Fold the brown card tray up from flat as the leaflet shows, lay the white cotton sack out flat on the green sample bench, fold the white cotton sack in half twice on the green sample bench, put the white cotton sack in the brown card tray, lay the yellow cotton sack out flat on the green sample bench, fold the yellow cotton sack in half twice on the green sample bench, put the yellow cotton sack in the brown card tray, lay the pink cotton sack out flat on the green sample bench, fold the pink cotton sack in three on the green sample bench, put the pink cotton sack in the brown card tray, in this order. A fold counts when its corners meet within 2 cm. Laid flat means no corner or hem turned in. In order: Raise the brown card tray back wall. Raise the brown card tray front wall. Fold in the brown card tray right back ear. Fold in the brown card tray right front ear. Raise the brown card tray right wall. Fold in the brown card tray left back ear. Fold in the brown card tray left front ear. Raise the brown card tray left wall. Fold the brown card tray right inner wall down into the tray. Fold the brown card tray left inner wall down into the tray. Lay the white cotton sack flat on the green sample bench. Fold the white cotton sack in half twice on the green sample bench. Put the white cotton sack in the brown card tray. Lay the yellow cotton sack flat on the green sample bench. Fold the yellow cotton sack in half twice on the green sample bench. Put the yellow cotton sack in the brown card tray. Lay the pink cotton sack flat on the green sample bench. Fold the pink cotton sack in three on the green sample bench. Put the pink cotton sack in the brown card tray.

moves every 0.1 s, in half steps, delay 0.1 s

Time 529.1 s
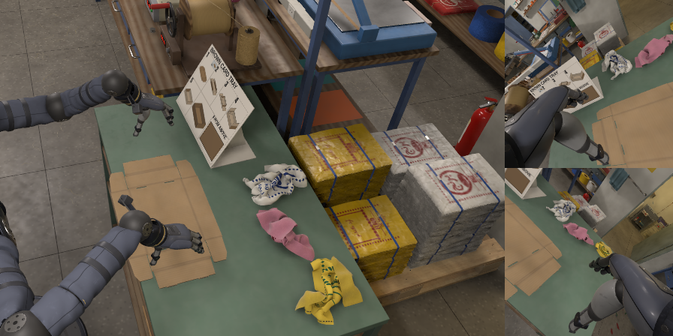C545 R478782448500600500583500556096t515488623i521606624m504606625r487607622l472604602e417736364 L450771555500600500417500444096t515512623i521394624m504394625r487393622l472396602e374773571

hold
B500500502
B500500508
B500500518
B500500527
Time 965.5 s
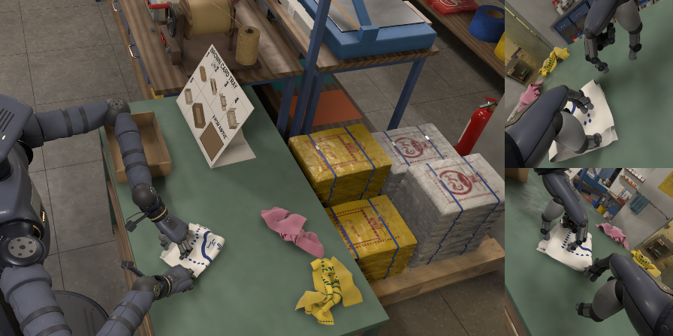C545 R478842459505598517565484574046t515517624i524577625m506577625r490540566l479539560e433778359 L473846492507600497411507544046t515483624i524423625m506423625r490460566l478461560e417778576

L500518500e500504500
L502514499
L500510500
hold
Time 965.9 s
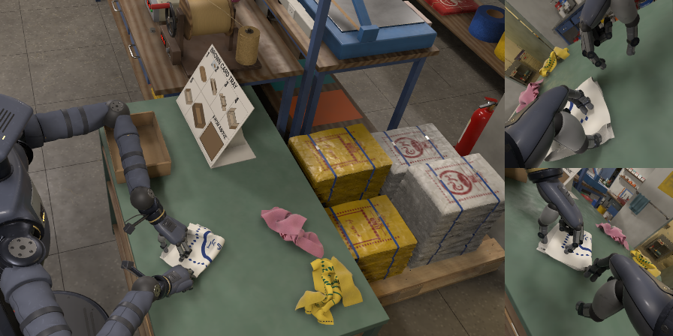C545 R478842458505598517565484574046t515517624i524577625m506577625r490540566l479539560e433779359 L473849493508600497411509544046t515483624i524423625m506423625r490460566l478461560e416780577

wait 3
Lt501501500
hold
L500502500
hold
Lt500502500
hold
hold
Li497510500m498510500
hold
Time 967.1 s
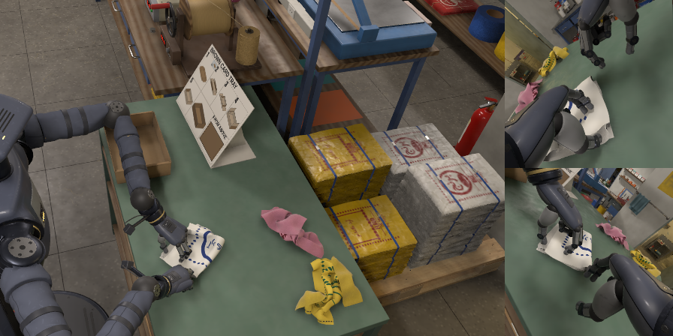C545 R478842459505598517565484574046t515517624i524577625m506577625r490540566l479539560e433778359 L473850493508600497411509544046t515484624i524423625m506423625r490460566l478461560e416780577

Li498508500m498508500
hold
hold
hold
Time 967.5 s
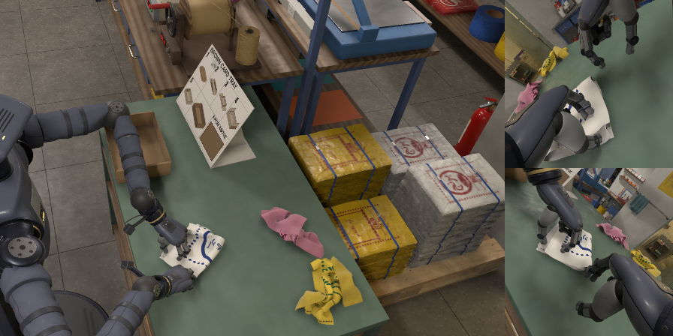C545 R478842459505598517565484574046t515517624i524577625m506577625r490540566l479539560e433779359 L473850493508600497411509544036t515484624i521433625m504433625r490460566l478461560e416780576

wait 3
Rt504502501i500504500m500501500 L500502500
Rt529517498i501519499m500513502r500500505l500500501
Rt549539486i502541491m500539500r498510535l499501516
Rt547558468i503556475m499560488r494552553l493522540
Rt519565456i502545474m498557476r493596530l482565536
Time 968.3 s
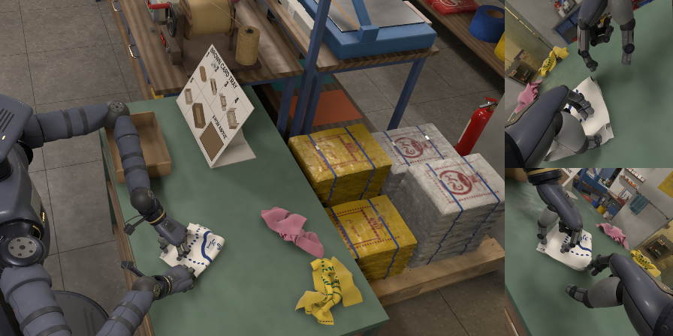C545 R478842459505598517565484574050t556541618i525608621m506604628r489542590l478538570e433778359 L473850493508600497411509544036t515484624i521433625m504433625r490460566l478461560e416780576

Rt491552462i501521485m498536478r495588500l481579508
Rt485529479i500508492m499515487l487559485
Rt491510493i500501498m500503497r500513490l497523485
Rt497496506i501494506m500474518r500495503l500504496
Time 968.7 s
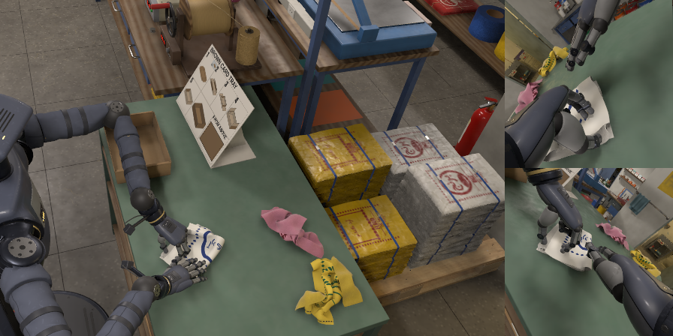C545 R478842459505598517565484574030t559602575i527641599m504652604r483638605l459619589e433779359 L473850493508600497411509544036t515484624i521433625m504433625r490460566l478461560e417780576

Rt493488514i502484514m500421516r503446517l503478514
Rt485482517i502478517m501395476r506405490l512435510
Rt476481512i501478514m501422440r506414450l517421477
Rt482487508i500485508r504455443l513445453
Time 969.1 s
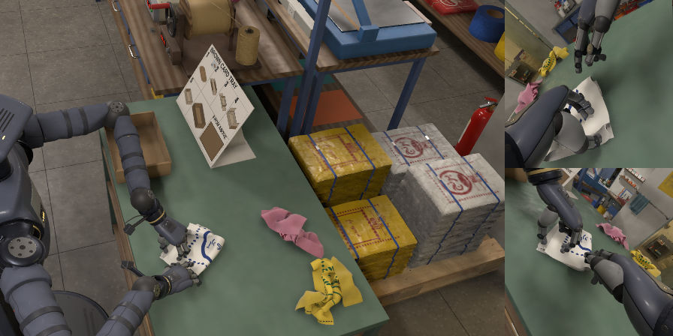C545 R478842459505598517565484574000t547588591i529623615m505552606r488559611l468573604e433778359 L473850493508600497411509544036t515484624i521433625m504433625r490460566l478461560e417780576

Rt490493502i500491504r501492467l508482461
Rt498498500m500500493l503499485
Rt500499499i500498501r500501495l501501495
R496502505499498498500r500502496l500501496 L498502501499500498500
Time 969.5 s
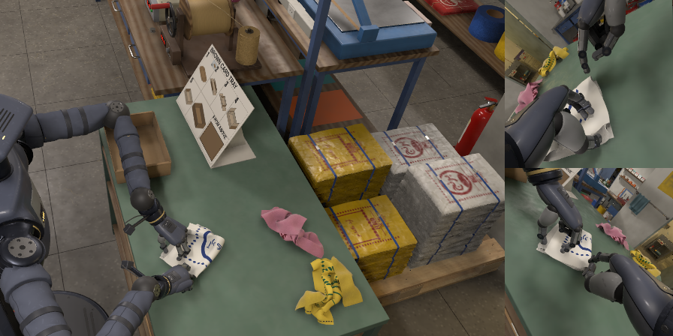C545 R478842458505598517565484574000t533579595i529611621m505540565r490536563l478537558e433778359 L473850493508600497411509544036t515484624i521433625m504433625r490460566l478461560e417780576

R488506511497494499500l500500498 L498502501498500496500
R476512519496488500500m500501500l500500499 L498500501496500493500
R466518526493482499500r500500499 L498500501495500491500
R460522532490478498500 L496500502495500491500
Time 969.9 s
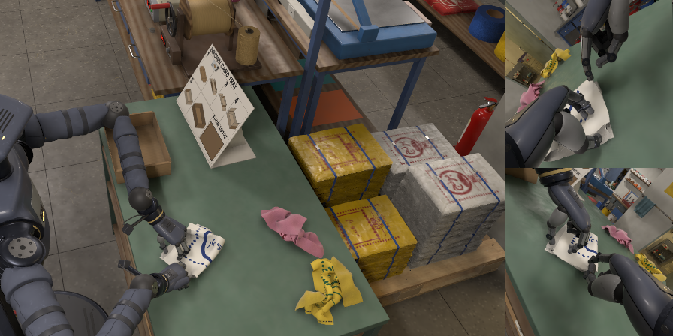C545 R475844461505599515560485579000t533578595i529610621m505540564r490538559l478537555e434779360 L473850493512599495411513544036t515484624i521433625m504433625r490460566l478461560e416781577

R458522533490476498500 L496500502495500489500
R512494492503506501500 L502500499501500502500
L502502499
hold
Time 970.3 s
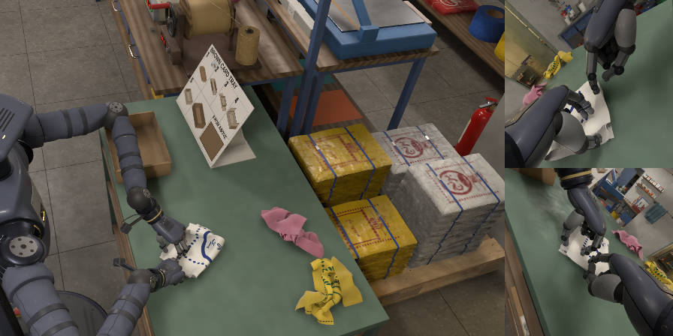C545 R473845463505599512556487582000t533578595i529610621m505541564r490538559l478538555e437781363 L473849493513599494411515544037t515484624i521433625m504433625r490460566l478461560e415783579

hold
hold
R485506514497492499500 L499498503495500496500
R467516524493484499500 L500494500494500492500
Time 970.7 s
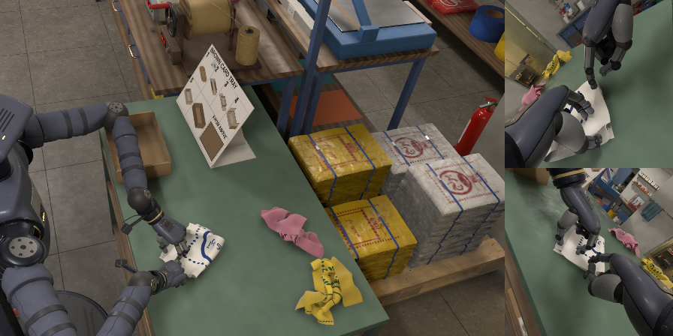C545 R472845463505599513556487582000t533578595i529610621m505541564r490538559l478538555e436780362 L473849493513599494411515544037t515484624i521433625m504433625r490460566l478461560e415782578

R461520529493480499500 L500494500493498490500
R467516528493482499500 L499494503495498491500
R480510517495488498500 L499496503497500495500
hold
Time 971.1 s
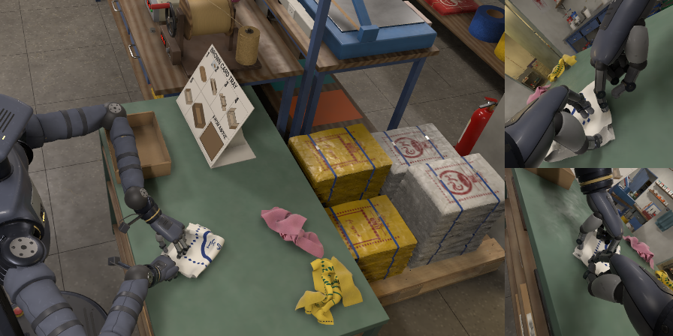C545 R465849469504600508544491589000t533578595i529610621m505541564r490538559l478538555e441783366 L473848493520598490412522543037t515485624i521433625m504433625r490460566l478461560e413786581

hold
hold
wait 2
L501500502
hold
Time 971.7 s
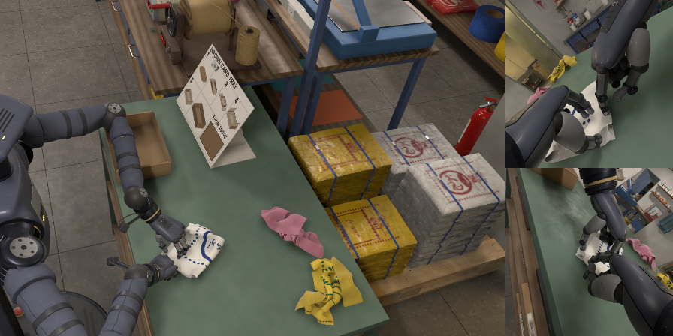C545 R465849469504600508544491590000t533578595i529610621m505541564r490538559l478538555e441783366 L473848493520597490412522543037t515485624i521433625m504433625r490460566l478461560e412786581

L500502500
L500502500
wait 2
R498502501
R498504501
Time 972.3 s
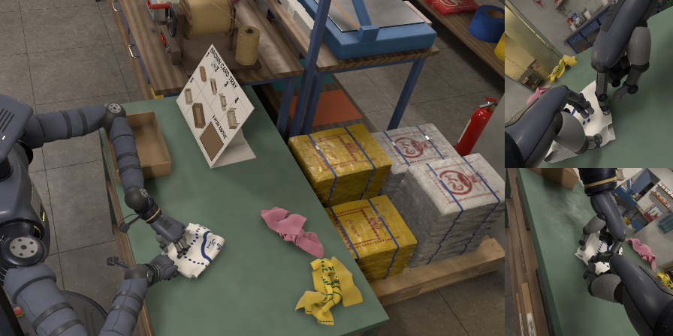C545 R465849469504600508544491590000t533578595i529610621m505541564r490538559l478538555e441783366 L473848493520597490412522543037t515485624i521433625m504433625r490460566l478461560e412786581

R500508500
R501510502501500502500 L500502500
R499512503
R500512500 L500502500
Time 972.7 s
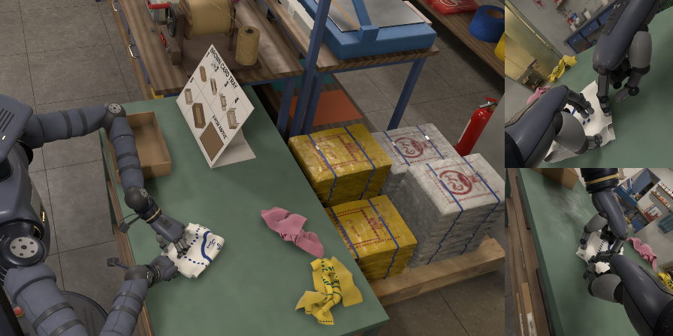C545 R465850469504600508544491590000t533578595i529610621m505541564r490538559l478538555e442784367 L473848493520597490412522543037t515485624i521433625m504433625r490460566l478461560e412787581

R500510500 L500502500
R501506502
hold
hold
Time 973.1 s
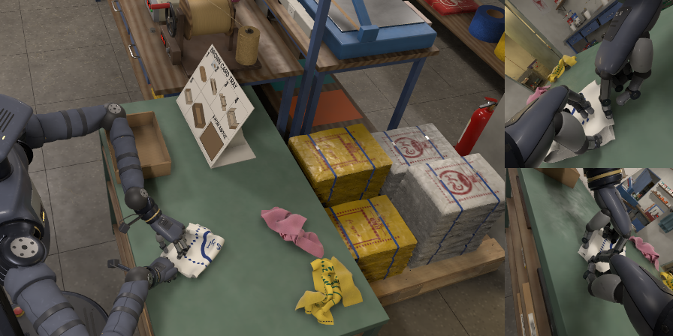C545 R465853470504600508544491590000t533578595i529610621m505541564r490538559l478538555e442785367 L473849493520597490412522543037t515485624i521433625m504433625r490460566l478461560e412787581

hold
R496500502
R493500504
R491502505
R490502503498500501500
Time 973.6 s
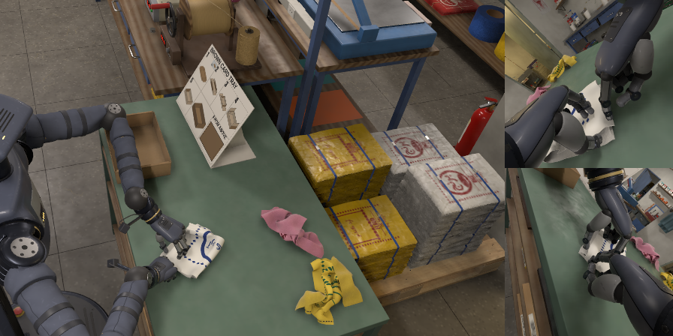C545 R464853470504600508544491590000t533578595i529610621m505541564r490538559l478538555e442785367 L473849493520598490412522543037t515485624i521433625m504433625r490460566l478461560e412787581

hold
R496500502
hold
hold
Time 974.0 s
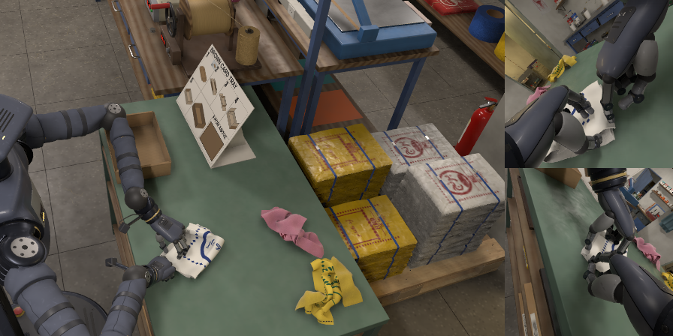C545 R463853470503600508544492590000t533578595i528610621m505541564r490538559l478538555e442786368 L473849493520598490412522543037t515485624i521433625m504433625r490460566l478461560e412787581

R500500500i501499501
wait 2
R500492500
R504482498
R516474492
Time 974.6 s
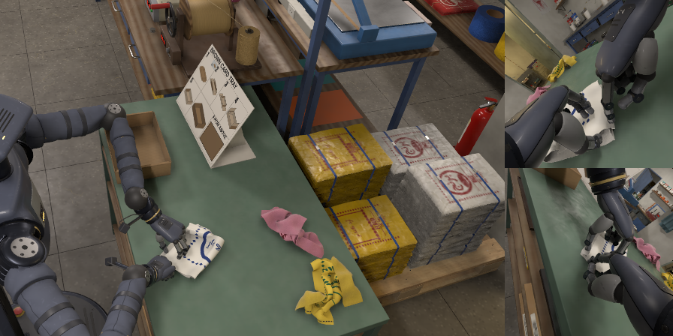C545 R463852470503600508544492590000t533578595i529610622m505541564r490538559l478538555e442785367 L473849493520598490412522543037t515485624i521433625m504433625r490460566l478461560e412787581

R536472482i499500500
R561476469
R582480458
R591482454
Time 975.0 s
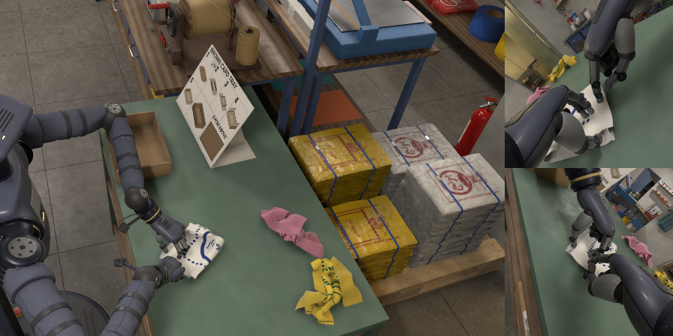C545 R472846465503600508544492590000t533578595i529610622m505541564r490538559l478538555e440782365 L473849493520598490412522543037t515485624i521433625m504433625r490460566l478461560e412787581

R589484455
R571488464
R550490475e503490501
R527494486
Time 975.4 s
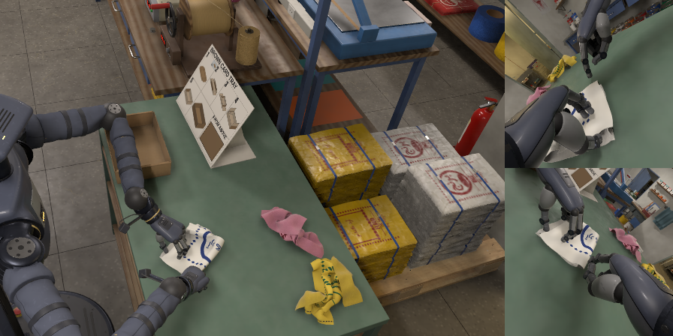C545 R489843456503600508544492590000t533578595i528610622m505541564r490538559l478538555e439779364 L473849493520598490412522543037t515485624i521433625m504433625r490460566l478461560e412787581

hold
hold
hold
hold
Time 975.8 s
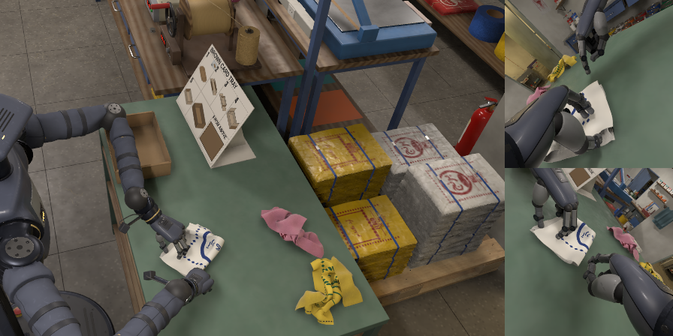C545 R492843455503600508544492590000t533578595i528610622m505541564r490538559l478538555e440778364 L473849493520598490412522543037t515485624i521433625m504433625r490460566l478461560e412787581

Li500507500m500506500
Li500517494m501517492
Li500517494m501516492
Li500517493m501516491
Li499515491m500514489
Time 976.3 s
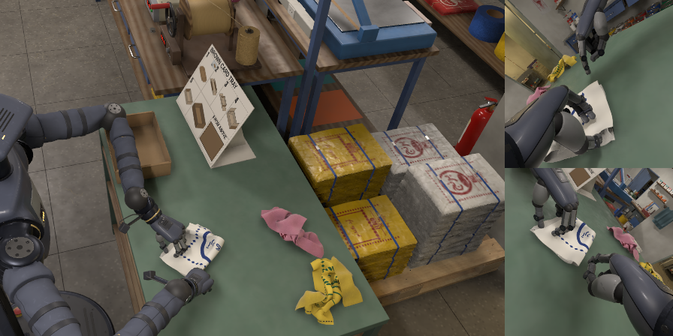C545 R492843455503600508544492590000t533578595i528610622m505541564r490538559l478538555e440778364 L473849493520598490412522543022t515485624i521448621m505447619r490460566l478461560e412787581

Li498513491m500513489
Li499508493m500512488
Li499505494m501511487
Li500503495m501508489
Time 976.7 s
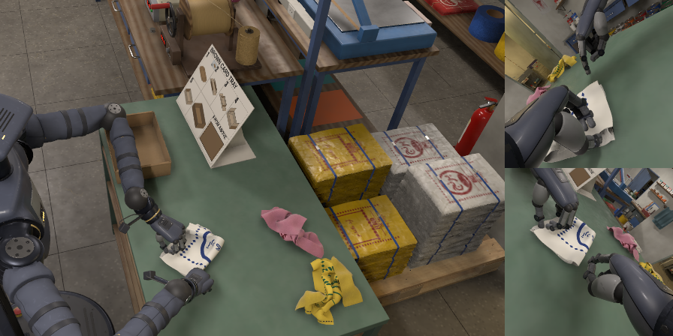C545 R492843455503600508544492590000t533578595i528610622m505541564r490538559l478538555e440778364 L473849493520598490412522543007t515484624i520463612m505462608r490460566l478461560e412787581

Li500503495m500504491
Li500502495m500501493
Li500502495m500500494
R496502502502500499500 Li500501495m500500494
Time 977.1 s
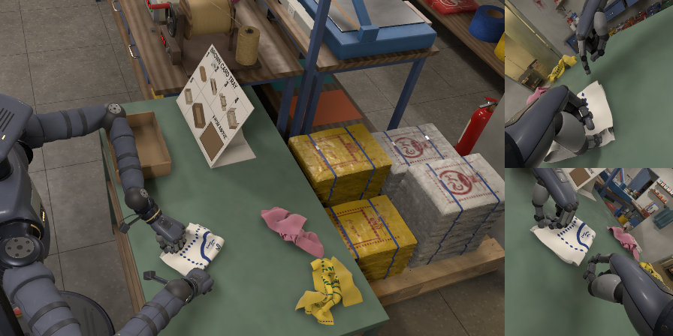C545 R492843455503600508544492590000t533578595i528610622m505541564r490538559l478538555e440778364 L473849493520598490412522543000t515485624i519468604m506471593r490460566l478461560e412787581

R484508513505500497500 Li500501495m500499494
R470516524511500495500 Li500501495m500499495
R453526540518500491500 Li500501495m500498495
R445532546521500489500 Li500501495m500498495
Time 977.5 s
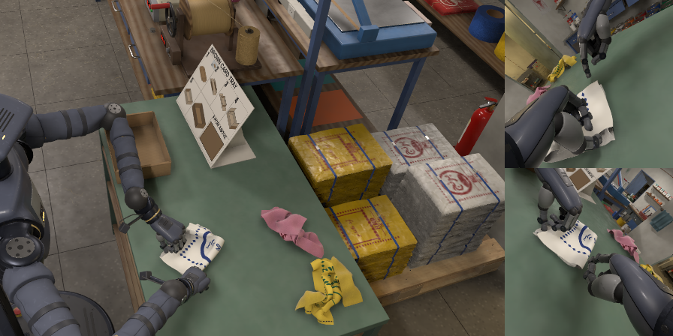C545 R488845458505599512543487589000t533578595i528610622m505541564r490538559l478538555e439779364 L473849493520598490412522543000t515485624i519469597m506471585r490460566l478461560e412787581

R457530535516500492500 Li500500495m500498495
R476526519510500497500 Li500500495m500498495
R493522508 Li500500495m500498495
R499520503 Li500500495m500498496
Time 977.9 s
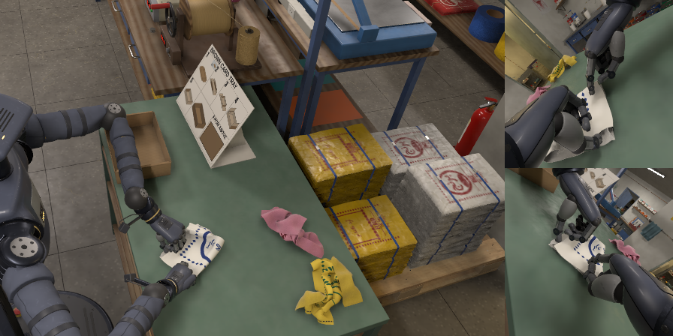C545 R480851466511597523543474587000t533578595i528610622m505541564r490538559l478538555e438783364 L473849493520598490412522543001t515485624i519470590m506468578r490460566l478461560e412787581

R500518500 Li500499495m500497496
R499514498 Li500499495m500498497
Li500499495
Li500499495
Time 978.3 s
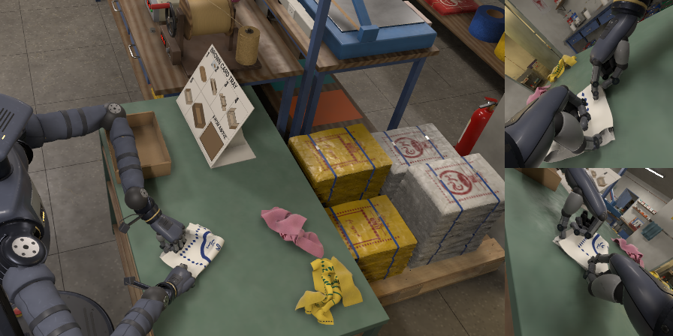C545 R479855466511597524543474587000t533578595i528610622m505541564r490538559l478538555e439785364 L473849493520598490412522543003t515485624i519469584m506465573r490460566l478461560e412787581

L504502498i500499495
L507502496i500498496
L509502495i500498496
L510502497i500498496
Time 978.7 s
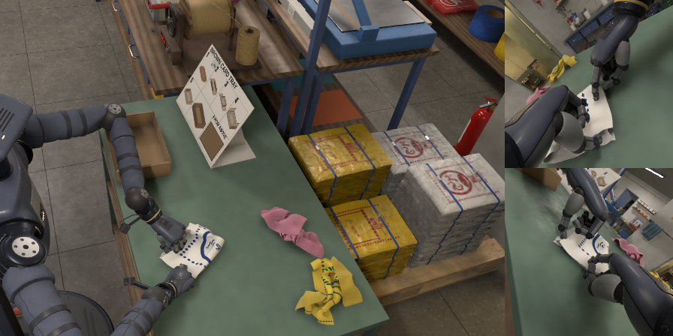C545 R479855466511597524543474587000t533578595i528610622m505541564r490538559l478538555e439785364 L474849492520598490412522543004t515485624i519468577m506464572r490460566l478461560e413787580

L510502497i500498496
hold
L504502498
hold
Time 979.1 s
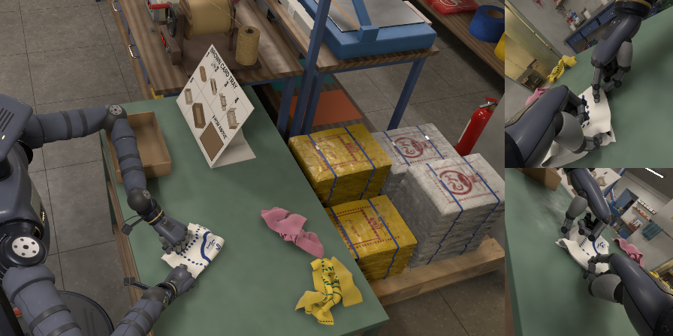C545 R479855466511597524543474587000t533578595i528610622m505541564r490538559l478538555e439785364 L475849492520598490412522543005t515485624i519465573m506464572r490460566l478461560e414786579

hold
hold
R498488501 L501502502
R492474502499500498500
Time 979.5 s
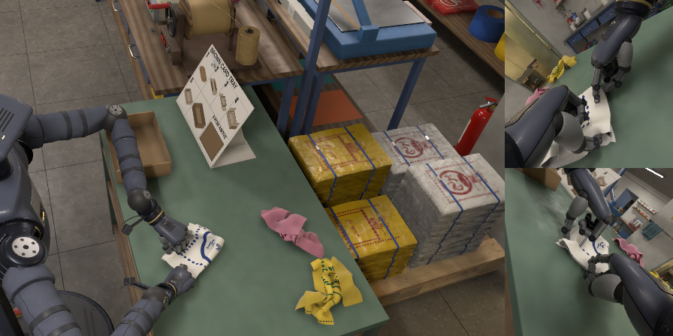C545 R479855466511597524543474587000t533578595i528610622m505541564r490538559l478538555e439785364 L475849492520598490412522543006t515485624i519465572m506464572r490460566l478461560e414787579

R479466506
R466468513
R455480521
R448492526
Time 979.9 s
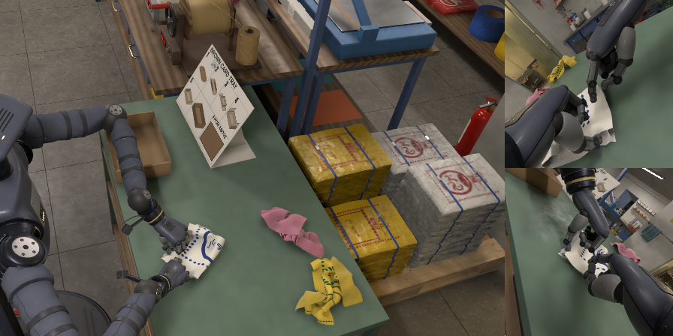C545 R474848468512597523542474587000t533578595i528610622m505541564r490538559l478538555e437783363 L475849492520598490412522543005t515485624i519465572m506464572r490460566l478461560e414787579

R447502527
R455508525
R472514519
R486520512e509512509
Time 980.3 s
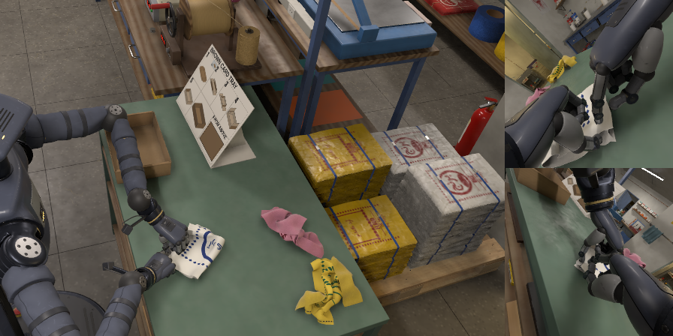C545 R464849474512597523542474587000t533578595i528610622m505541564r490538559l478538555e438787364 L475849492520598490412522543005t515485624i519465572m506464572r490460566l478461560e414787579

R494522505e509506509
R501520502e505506504
R504516500
R506512499
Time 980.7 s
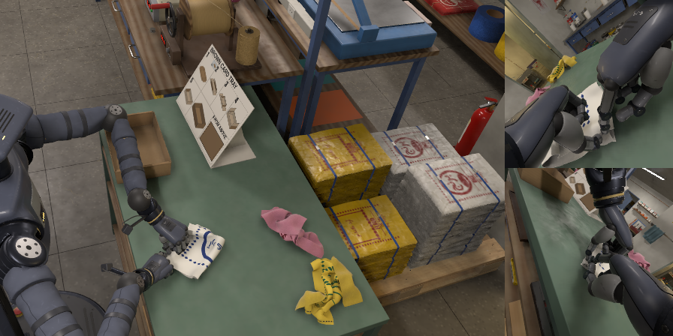C545 R463853475511597523542474587000t533578595i528610622m505541564r490538559l478538555e439789366 L476849492520598490412522543005t515485624i519465572m506464572r490460566l478461560e414787579

R509506495
R512504494
R516502492
R516500492
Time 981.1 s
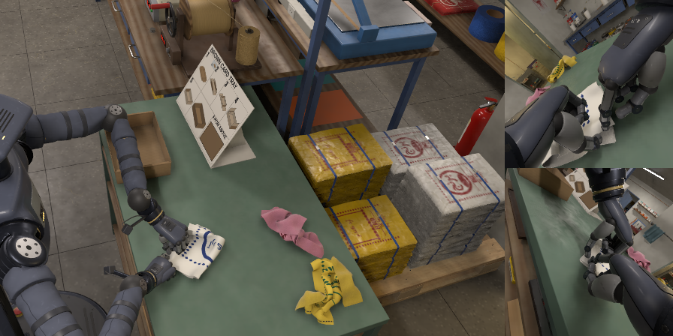C545 R465854474512597523542474587000t533578595i528610622m505541564r490538559l478538555e439789366 L475849492520598490412522543005t515485624i519465572m506464572r490460566l478461560e414787579

R516500492
R514500493
R512500494i500500499
R509500495
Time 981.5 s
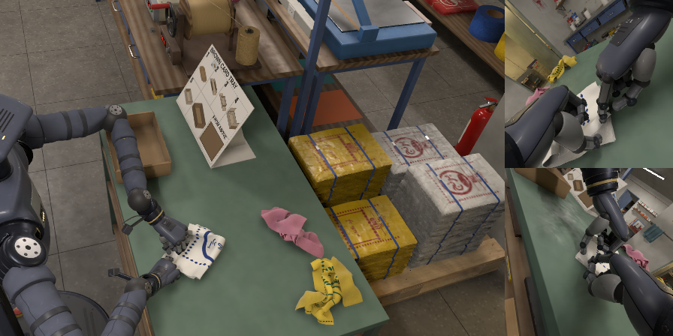C545 R468854472511597523542474587000t533578595i529610622m505541564r490538559l478538555e439788365 L476849492520598490412522543005t515485624i519465572m506464572r490460566l478461560e414787579

R505500497
hold
hold
R498496501
R496490500
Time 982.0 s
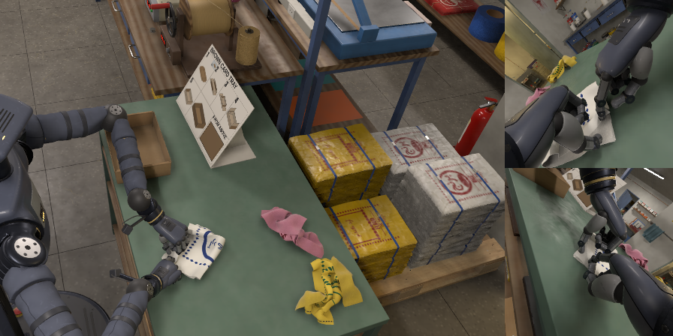C545 R469854471511597523542474587000t533578595i529610621m505541564r490538559l478538555e439788365 L476849492520598490412522543005t515485624i519465572m506464572r490460566l478461560e414787579

R496482497
R498476492
R500476478
R503478467
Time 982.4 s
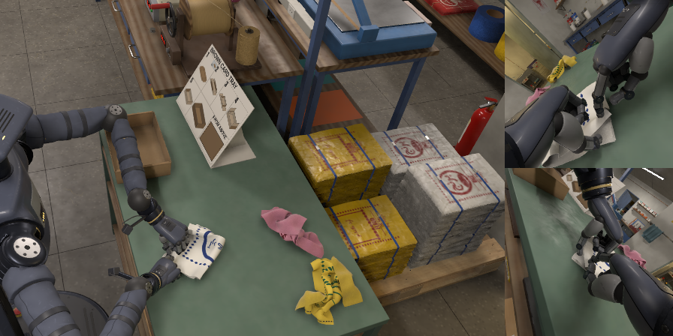C545 R468851471512597523542474587000t533578595i529610621m505541564r490538559l478538555e438786364 L476849492520598490412522543005t515485624i519465572m506464572r490460566l478461560e414787579

R504482469
R504488478
R503494487
hold
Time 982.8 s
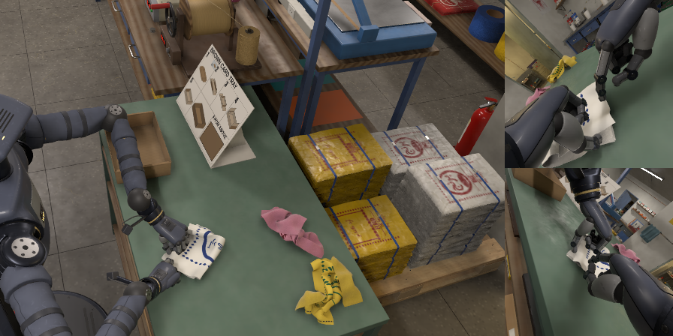C545 R469847464512597523542474587000t533578595i529610621m505541564r490538559l478538555e433781359 L475849492520598490412522543005t515485624i519465572m506464572r490460566l478461560e414787579

hold
R501500502
hold
R496500509495498503500 L500498500
R487502518489498505500 L500496500
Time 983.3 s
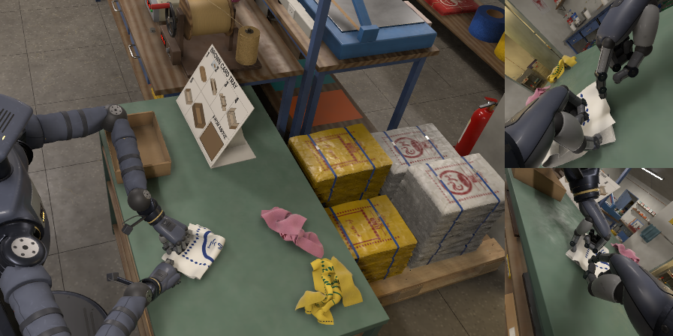C545 R469847464511597523542475587000t533578595i529610621m505541564r490538559l478538555e432781359 L475849492520598490412522543005t515485624i519465572m506464572r490460566l478461560e414787579

R481504523486500507500 L500492500
R480508526486500507500 L496490502
R484514522491500505500 L493492504
R492518511 L491498505
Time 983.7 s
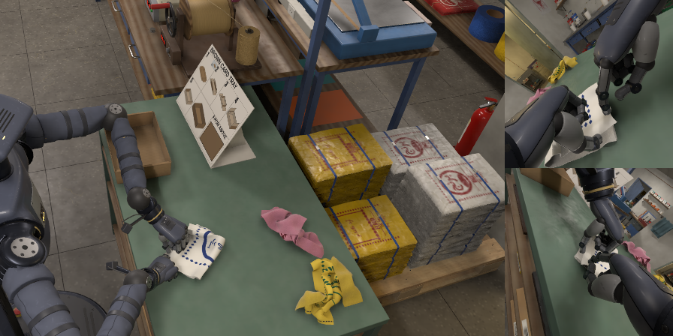C545 R465848469506599514543485589000t533578595i529610621m505541564r490538559l478538555e438783363 L475847492520597490412522543005t515485624i519465572m506464572r490460566l478461560e414786580

R497520504 L493504504
R498516501500500500500 L496508502
R500514500 L498508501
R500512500 L500508500
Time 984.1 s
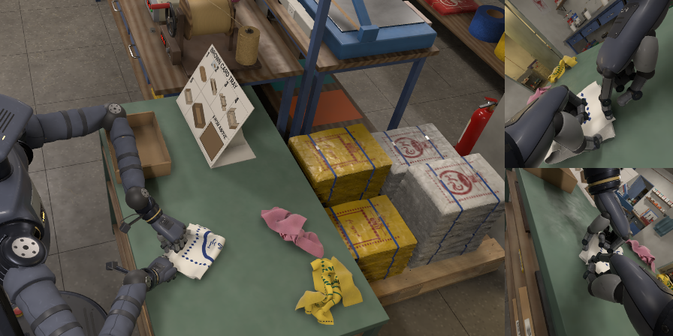C545 R464852470506599513543486589000t533578595i529610621m505541564r490538559l478538555e440785365 L474848493520597490412522543005t515485624i519465572m506464572r490460566l478461560e413787581

R500508500
R500504500 L500502500
Le502494499
R496500502 L500502500
